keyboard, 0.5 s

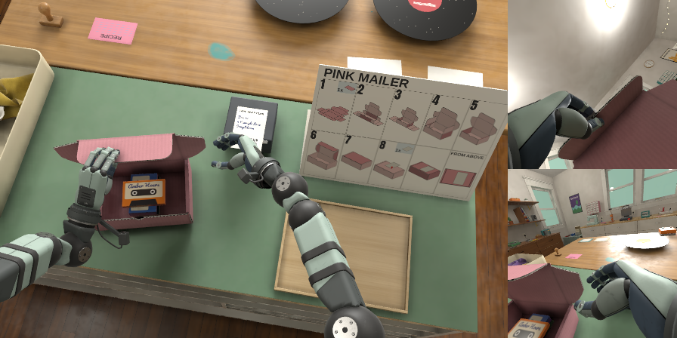R -73 932 424, -86 50 9, 10 0 99, 35, tips 13 16 105, 17 63 105, 3 63 105, -10 64 102. L -283 889 397, 25 30 92, -14 95 -27, 0, tips 16 -38 103, 17 -47 106, 6 -47 106, -12 -44 103. Base. Camera 1100, 1 92 38, 100 -1 0

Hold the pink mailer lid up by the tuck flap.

L> d1 f5 i4 j1 thumb 1 -1 -1 middle 0 -1 1
